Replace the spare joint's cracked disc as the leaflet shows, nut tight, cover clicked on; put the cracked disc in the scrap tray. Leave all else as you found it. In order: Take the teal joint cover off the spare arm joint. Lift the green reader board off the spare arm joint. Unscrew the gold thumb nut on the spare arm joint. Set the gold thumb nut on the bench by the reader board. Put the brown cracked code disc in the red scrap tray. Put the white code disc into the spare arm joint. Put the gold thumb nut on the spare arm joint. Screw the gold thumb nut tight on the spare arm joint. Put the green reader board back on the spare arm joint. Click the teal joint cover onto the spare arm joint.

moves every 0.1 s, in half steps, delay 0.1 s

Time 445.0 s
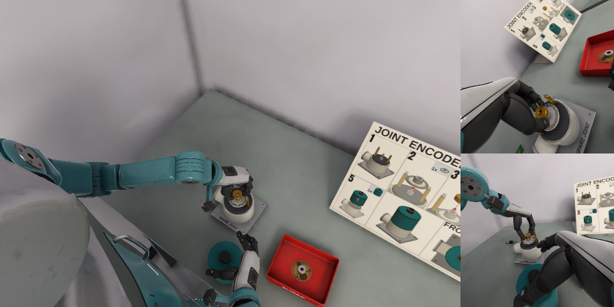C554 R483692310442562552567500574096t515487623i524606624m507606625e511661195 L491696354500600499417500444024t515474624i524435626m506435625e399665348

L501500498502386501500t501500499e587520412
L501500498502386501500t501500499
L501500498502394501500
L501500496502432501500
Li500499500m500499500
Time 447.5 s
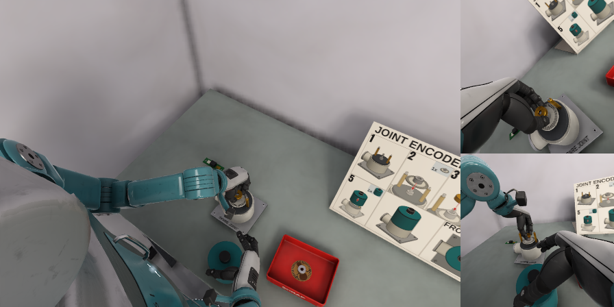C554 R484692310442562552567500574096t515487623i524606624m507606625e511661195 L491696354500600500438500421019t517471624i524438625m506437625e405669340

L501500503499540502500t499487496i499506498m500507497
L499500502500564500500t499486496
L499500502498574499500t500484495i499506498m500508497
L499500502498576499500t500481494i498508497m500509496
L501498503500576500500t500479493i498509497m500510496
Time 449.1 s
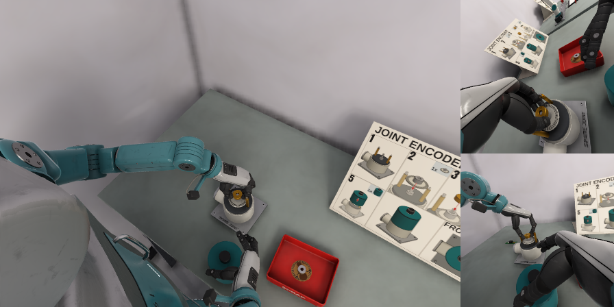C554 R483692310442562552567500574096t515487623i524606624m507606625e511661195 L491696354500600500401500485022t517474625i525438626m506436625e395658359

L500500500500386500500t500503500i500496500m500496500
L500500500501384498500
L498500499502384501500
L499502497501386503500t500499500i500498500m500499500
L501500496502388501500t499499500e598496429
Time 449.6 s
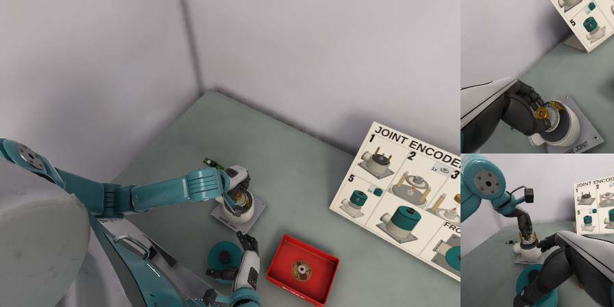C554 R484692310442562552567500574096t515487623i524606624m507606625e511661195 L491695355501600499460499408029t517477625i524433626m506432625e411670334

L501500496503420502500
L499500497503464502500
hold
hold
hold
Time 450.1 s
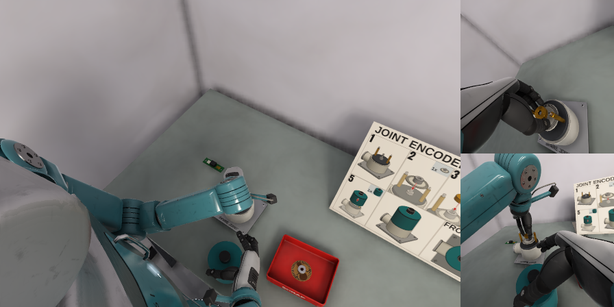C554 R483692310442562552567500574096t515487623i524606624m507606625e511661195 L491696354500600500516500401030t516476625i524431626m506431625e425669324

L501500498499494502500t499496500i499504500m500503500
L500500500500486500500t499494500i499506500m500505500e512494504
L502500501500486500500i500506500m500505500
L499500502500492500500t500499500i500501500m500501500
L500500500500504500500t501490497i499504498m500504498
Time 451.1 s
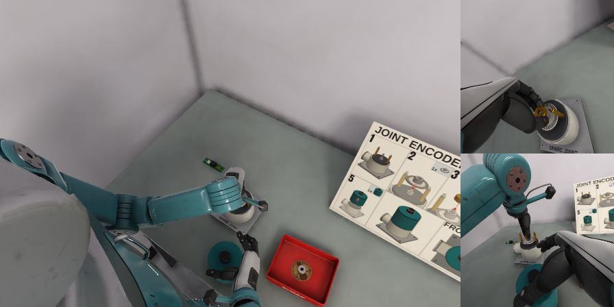C554 R484692310442562552567500574096t515487623i524606624m507606625e511661195 L491696354500600500485500401018t516470624i523438625m506436625e417670330

L502498501500568500500
L502498501501526498500t498475490m500509496
hold
Lt496476491
hold
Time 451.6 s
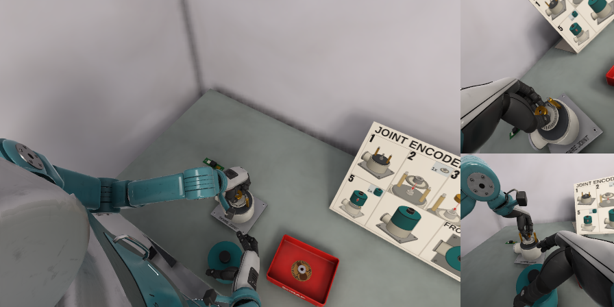C554 R484692310442562552567500574096t515487623i524606624m507606625e511661195 L490696354500600500439500421017t520470624i524438625m505438624e405668340

L502498501500512500500t496469487i497515495m500512495
L502498501500542500500t496467485m500513494
L502498501500566500500i498516494
L501498503500576500500t496467485
L501498503498578499500
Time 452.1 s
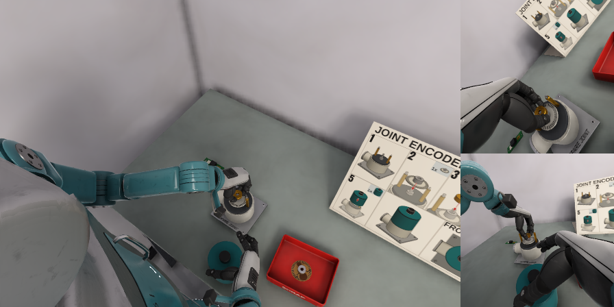C554 R483691310442562552567500574096t515487623i524606624m507606625e511661195 L490696354500600500421500439017t520469624i523437625m505438624e400666346

L503498502498578499500
L502498504500564500500t493468485m501513494
L501498506501536498500
Lt488470486
L502496501498504499500t485470486
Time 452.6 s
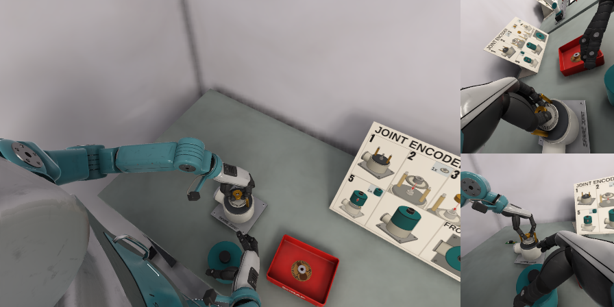C554 R484692310442562552567500574096t515487623i524606624m507606625e511661195 L491696354500600500400500491013t526467623i525439625m505439624e395657360

hold
Lt484469485i497514495
hold
Lt482469485
hold
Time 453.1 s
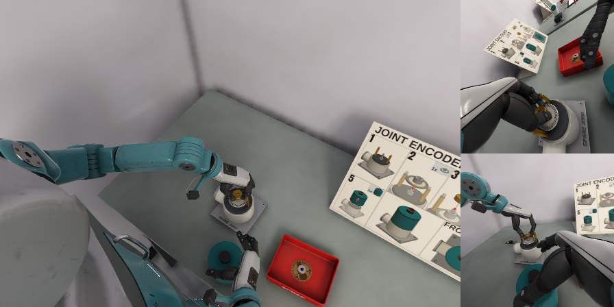C554 R483692310442562552567500574096t515487623i524606624m507606625e511661195 L491696354500600499400500491013t526467623i525439625m505439624e395657360

hold
hold
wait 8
Li497513495
hold
hold
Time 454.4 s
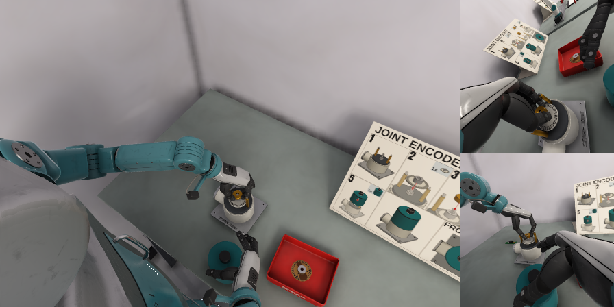C554 R483692310442562552567500574096t515487623i524606624m507606625e511661195 L491696354500600499400500491014t525467623i524439625m505438624e395657360

hold
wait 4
L502498504502504501500t487474489i498510496m500511495
L502498504502506501500t493490497i499504499m501504498
Lt500501500i500499500m500499500
L501496503i500499500
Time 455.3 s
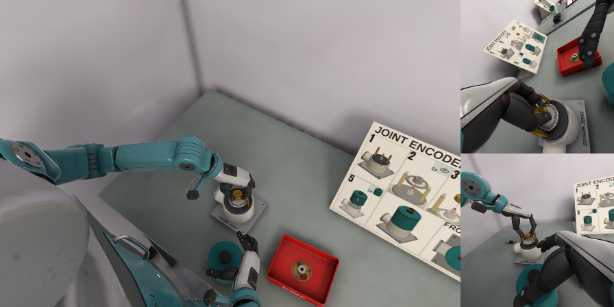C554 R483692310442562552567500574096t515487623i524606624m507606625e511661195 L491696354500600500400500493015t525468624i524438625m505438624e395657360

Lt498501500i500498500m500498500
L502496501t498502500i500498500m500498500
L502492501500500500500t497505500i500495500m500495500
L500486500t492511500i500489500m501490500
L500474500t489512500m501492500
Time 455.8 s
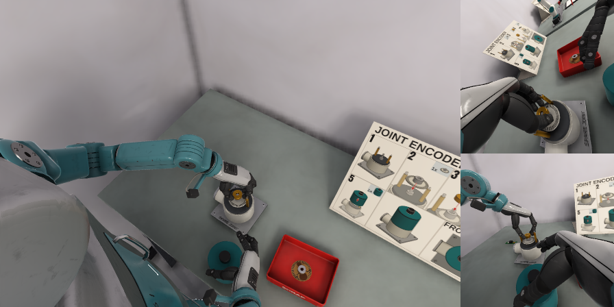C554 R483692310442562552567500574096t515487623i524606624m507606625e511661195 L491694354500600500400500494025t525473624i524433625m505433625e396656361

L499462502500498500500t492507500i500494500
L494454508500494500500t496501500i500499500
L490454518500492500500
L482468536500484500500
L473486554500478500500
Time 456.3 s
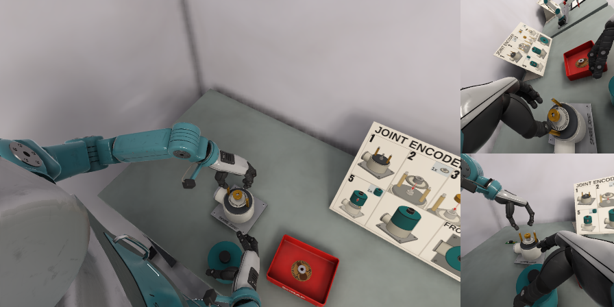C554 R484692310442562552567500574096t515487623i524606624m507606625e511661195 L489684357501600500401501489040t515481624i524426625m506426625e396654364

L466502567499470502500
L462508576500464500500
L457512584500462500500
L455518590500464500500
L457526587502462501500
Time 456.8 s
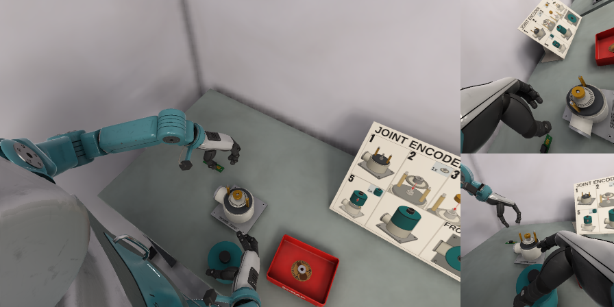C554 R484692310442562552567500574096t515487623i524606624m507606625e511661195 L479685377500600499409500459040t515481624i524426625m506426625e386650365

L461536578502462501500
L466548567500462500500
L473560557500462500500
L479574541502464501500
L486580527502466501500
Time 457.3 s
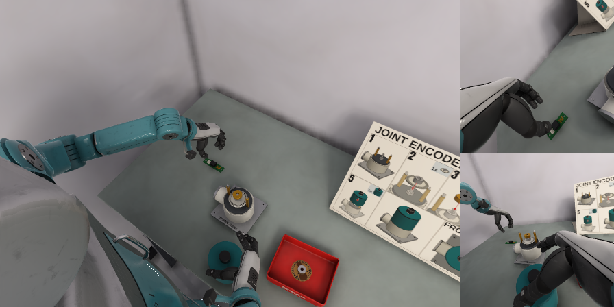C554 R484692310442562552567500574096t515487623i524606624m507606625e511661195 L470697395500600499428500431040t515481624i524426625m506426625e381651362

L494568513502474501500
L499548502503484499500
L501526498501492498500
hold
hold
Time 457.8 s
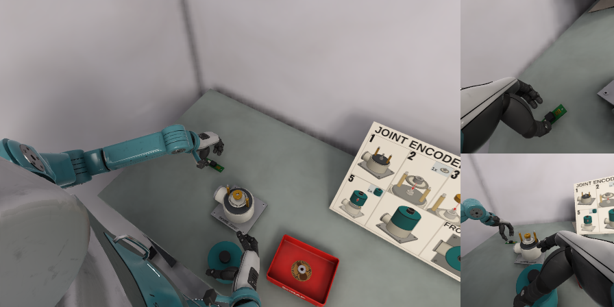C554 R484692310442562552567500574096t515487623i524606624m507606625e511661195 L469711398500600500441500419040t515481624i524426625m506426625e384658355

hold
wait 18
L500514500t500497500i500503500m500502500
L500526500t500496500i500502500m500501500
L498532499t501485498i499507499m500506499
L500530500t500499500i500501500m500500501
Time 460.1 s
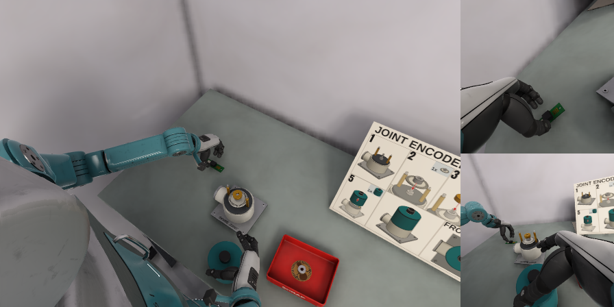C554 R484692310442562552567500574096t515487623i524606624m507606625e511661195 L469714398500600500441500419035t516477624i524428625m506427625e385659355

L500524500t501489498i499506499m500506499
L500516500t499506501i500498501m500499501
hold
hold
L500500500
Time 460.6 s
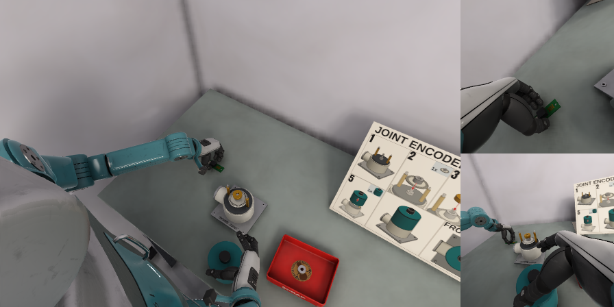C554 R484692310442562552567500574096t515487623i524606624m507606625e511661195 L469718398500600500441500419031t515475624i524430626m506430625e386660353

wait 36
Lt500496500i500505500m500504500
Lt500495500i500506500m500505500
Li500506500m500505500
Lt500496500i500506500m500505500
Lt500497500i500506500m500505500
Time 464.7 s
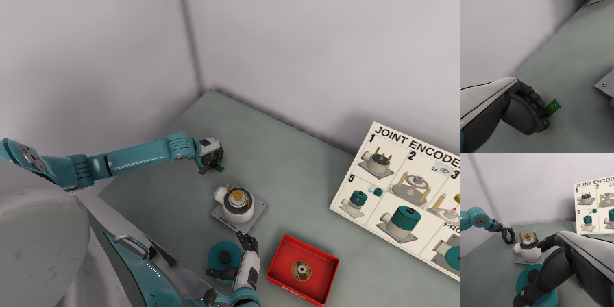C554 R484692310442562552567500574096t515487623i524606624m507606625e511661195 L469719398500600500441500419024t515473624i524435626m506434625e386660353

Lt500497500i500506500m500505500
Lt500497500i500506500m500505500
Lt500496500i500506500m500505500
Lt500501500i500501499m500505500
Lt500498499i500504498m500501499
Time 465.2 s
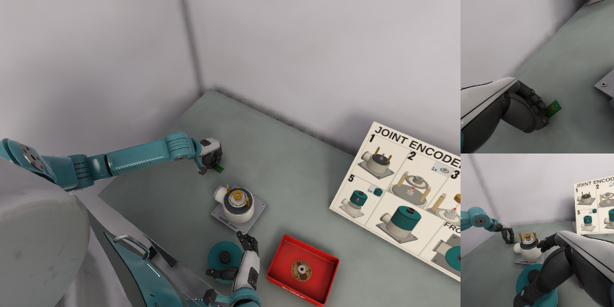C554 R484692310442562552567500574096t515487623i524606624m507606625e511661195 L469718398500600500441500419014t515470625i524442626m506441626e386660353

Lt501488497i499507498m500504498
Lt502479494i498510497m500507496
L500498500t503476492i497511496m500509495
L500488500i497512495m499510495
L500476500t503477492i497513495
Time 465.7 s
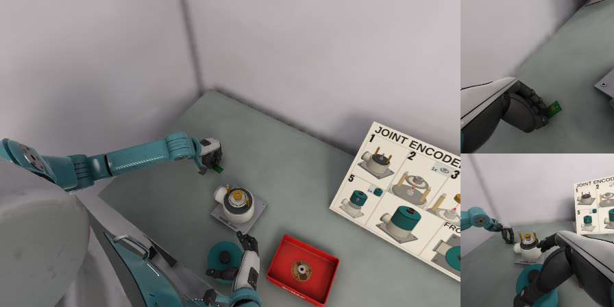C554 R484692310442562552567500574096t515487623i524606624m507606625e511661195 L469718398500600500441500419011t515469624i524444626m507442625e386660353

L500460500
L501442498
L505422493
L510412482
L517412465
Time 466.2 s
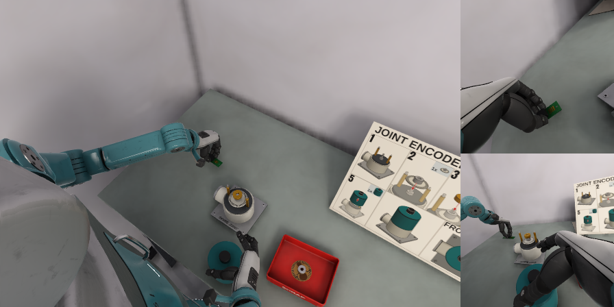C554 R483692310442562552567500574096t515487623i524606624m507606625e511661195 L469705397501600500441500419010t515469624i524444626m506442625e384658356

L523420453
L533432438
L539448425499500502500
L542464417
L543478413
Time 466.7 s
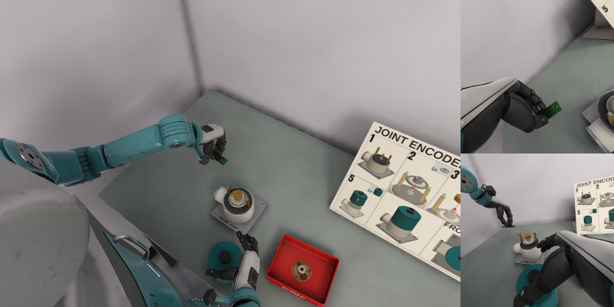C554 R484692310442562552567500574096t515487623i524606624m507606625e511661195 L476686383500600500441500419010t515468624i524444626m506442625e391659357

L545486410e560520476
L544490411
L542498417
L535508432
L522520457
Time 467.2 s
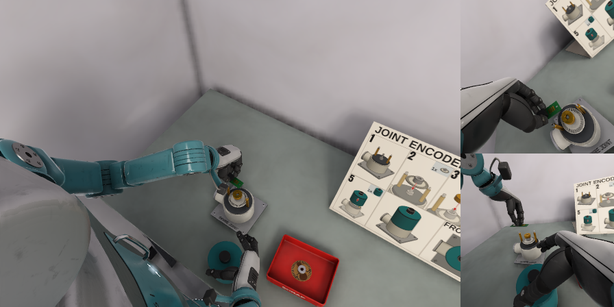C554 R484692310442562552567500574096t515487623i524606624m507606625e511661195 L488682360500600500441500419010t515468624i524444626m506442625e407664349

L508522481
L502514494
hold
hold
hold
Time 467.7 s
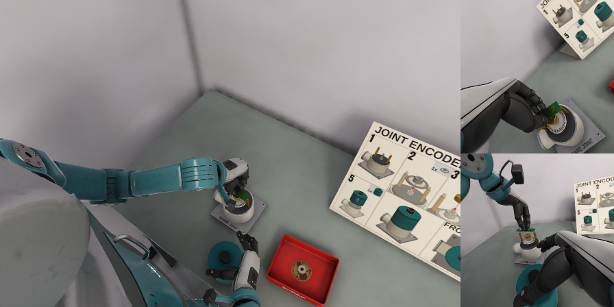C554 R484692310442562552567500574096t515487623i524606624m507606625e511661195 L491686354500600500441500419010t515468624i524444626m506442625e409666346

hold
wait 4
L502502501500492500500
L503502502500486500500
L502506501500490500500
L502510501
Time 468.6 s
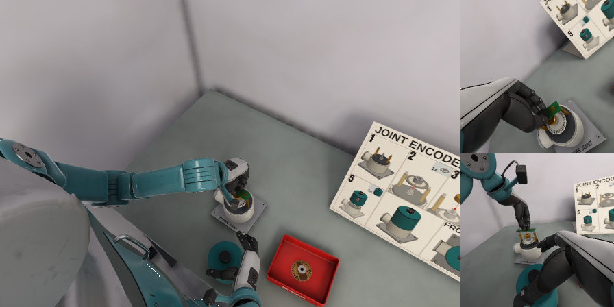C554 R484692310442562552567500574096t515487623i524606624m507606625e511661195 L491686355500600500446500416010t515468624i524444626m506442625e410666345

L500512500
L500510500
L500510500
L500510500
hold
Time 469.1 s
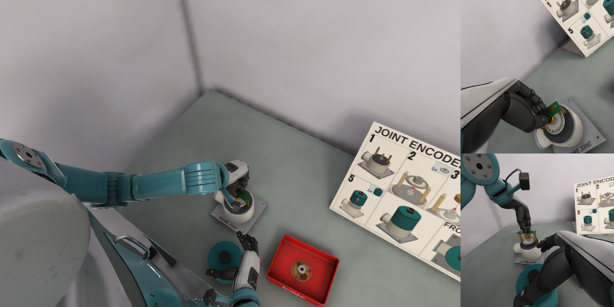C554 R484692310442562552567500574096t515487623i524606624m507606625e511661195 L491689355500600500446500416010t515468624i524444626m506442625e410667344

hold
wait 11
Lt504477491m500509496
hold
hold
hold
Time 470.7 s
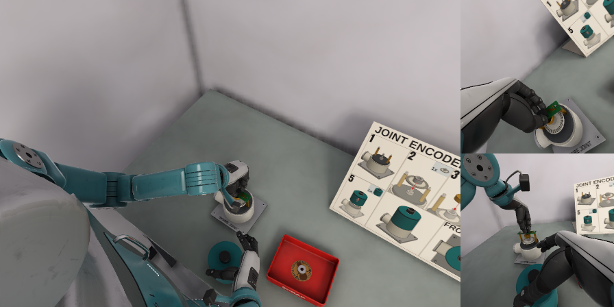C554 R483692310442562552567500574096t515487623i524606624m507606625e511661195 L491689355500600500446500416010t515468624i524444626m506442625e410667344

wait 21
Lt502487496i499508497m500505498
Lt500499500i500501500m500501500
L500500500500502500500t500501500i500499500m500499500
Lt500501500i499498500m500498500
Lt500501500i499498500m500498500
L500498500t500502500i500497500m500497500
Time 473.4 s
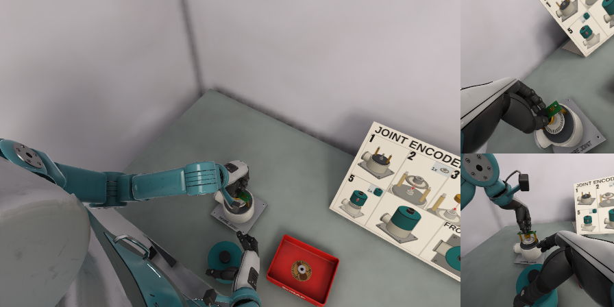C554 R484692310442562552567500574096t515487623i524606624m507606625e511661195 L491689355500600500446500416014t515471624i524442626m506441625e409667344

L500494500500498500500t500507500i500489500m500492500
L500486500t501512500i500485499m500487500
L500474500499498497500t501515500i500482499m500484500
L498464503499496494500t500517500i500483499m500482500
L488468521497494491500t500518500i500483500m500482500
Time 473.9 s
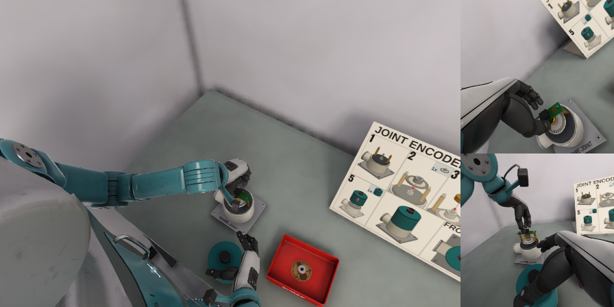C554 R484692310442562552567500574096t515487623i524606624m507606625e511661195 L491686355501600500447500415040t515482624i524427625m506427626e410667344

L478478539494490484500t500518500i500483500m500482500e461494517
L473490542493486475500t500518499i500483500m500483500
L474496541490484472500t500514498i500485499m500484499
L476502539492484470500
L474504541492484470500i500496499
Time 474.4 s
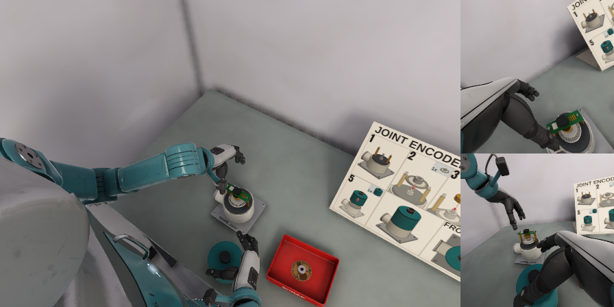C554 R483692310442562552567500574096t515487623i524606624m507606625e511661195 L486681363518598495456503410095t515509624i524398625m507399626e400666346

L471506546492484470500m500498500
R500502500 L469506552490484469500
R499516502 L468508553490484469500
R497530505 L468512553492482470500
R495536504 L469514549492482470500
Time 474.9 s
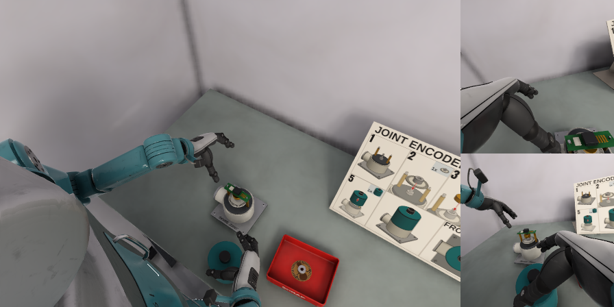C554 R484693310442562552567500574096t515487623i524606624m507606625e510661195 L480682375546588491471506404096t515512623i524395624m507393625e382665342

R497538501 L471514546492484470500
R500538500 L474512541492484470500e465496473
R500538500 L477514537490482472500
R500538500 L477518537491484474500
R500536500 L478520536493488478500
